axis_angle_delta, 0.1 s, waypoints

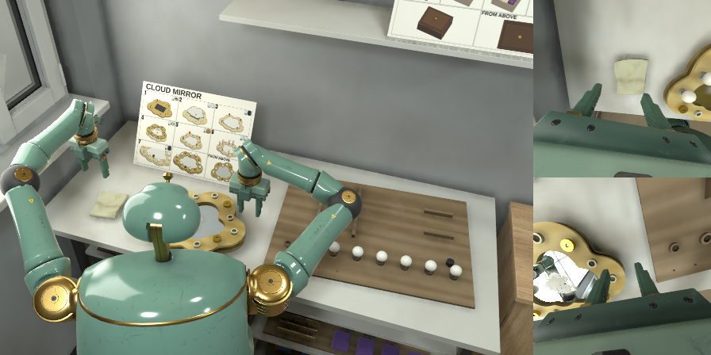R 511 -210 103, 0 0 -100, -39 -92 0, 43. L 674 269 141, 0 -1 -100, -46 -89 1, 70. Base. Camera -585 -162 1163, 76 -7 -65, -7 -100 2

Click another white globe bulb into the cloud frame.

right position: -2.9 -6.8 -0.3; rotation: -0.37 0.18 -0.91 0.8; gripper: 4.7
left position: 0.0 0.1 0.0; rotation: 0.01 0.34 -0.94 0.2
base: 0.0 0.1 0.0
